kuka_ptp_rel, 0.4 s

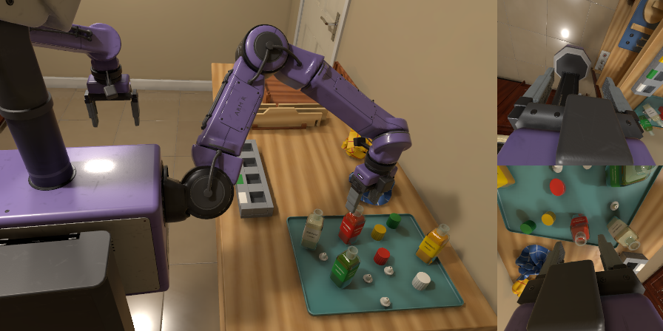R joints 139 20 -86 107 66 -71 69, 147 -656 157, 0 1 -100, -31 95 0, 66. L joints 155 -6 45 92 7 -78 72, 422 -41 249, 0 0 -100, 0 -100 0, 94. Torso joints 760. Base. Camera -415 -202 801, 74 -19 -65, -18 -98 8

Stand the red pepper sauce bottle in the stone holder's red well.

R: PTP_REL {A1 -1.30, A2 1.80, A3 2.49, A4 1.01, A5 0.79, A6 4.39, A7 -2.46}
L: PTP_REL {A1 -0.06, A2 -0.06, A3 0.00, A4 -0.11, A5 0.02, A6 -0.06, A7 0.01}
